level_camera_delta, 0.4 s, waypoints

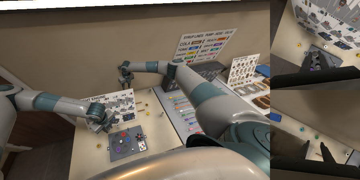R -81 651 574, -7 99 8, 82 1 57, 48. L -180 642 193, 0 100 0, 62 0 79, 28. Base. Camera 807, 0 76 64, 100 0 0

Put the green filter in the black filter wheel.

R503590516502498500500 L550544470500492499492 B501500500
